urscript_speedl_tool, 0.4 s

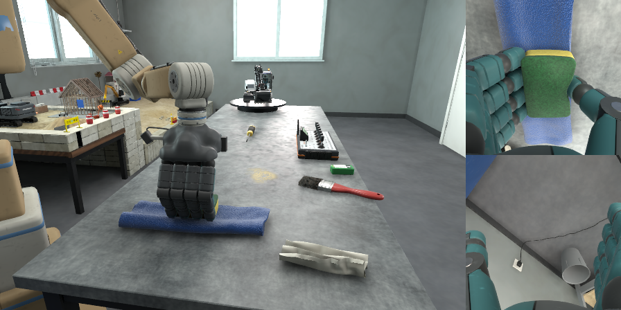R -511 191 60, 0 100 0, 82 0 57, 156, tips 0 -96 181, 43 93 184, 14 93 184, -14 93 184, -43 93 184. L -87 318 610, -1 100 -4, 16 4 99, 48, tips 0 41 181, 43 -33 183, 14 -33 183, -14 -33 183, -43 -33 183. Camera 368, 0 32 95, 100 0 0

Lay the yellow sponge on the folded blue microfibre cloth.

speedl(in_tool([0.000, 0.000, 0.000, 0.00, 0.00, 0.00]), a=5) # right
rq_move(0) # right
set_thumb([0.000, 0.000, 0.000]) # right
set_index([0.000, 0.000, 0.000]) # right
set_middle([0.000, 0.000, 0.000]) # right
set_ring([0.000, 0.000, 0.000]) # right
set_little([0.000, 0.000, 0.000]) # right
speedl(in_tool([-0.002, -0.001, 0.000, 0.00, 0.00, 0.00]), a=5) # left
rq_move(165) # left
set_thumb([0.000, 0.024, 0.001]) # left
set_index([0.000, -0.024, 0.003]) # left
set_middle([0.000, -0.024, 0.003]) # left
set_ring([0.000, -0.024, 0.003]) # left
set_little([0.000, -0.025, 0.004]) # left
